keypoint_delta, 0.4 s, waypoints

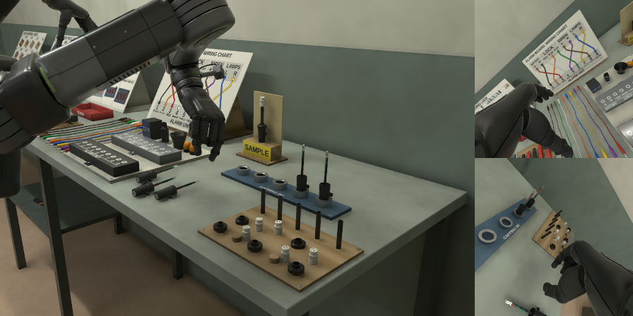R -69 291 892, -11 99 -11, 66 -1 -75, 19, tips 15 23 124, 15 71 125, 6 44 74, -10 40 66, -21 39 60. L -467 93 1322, 0 100 0, -74 0 -68, 96, tips 15 12 123, 21 -106 124, 4 -106 125, -13 -107 122, -28 -104 102. Base. Camera 1197, 0 32 95, 100 0 0

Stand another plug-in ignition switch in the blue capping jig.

R465537536443475450444475451t500500500i500500500m500500500r500500500l500500500 L499500500 B500500500
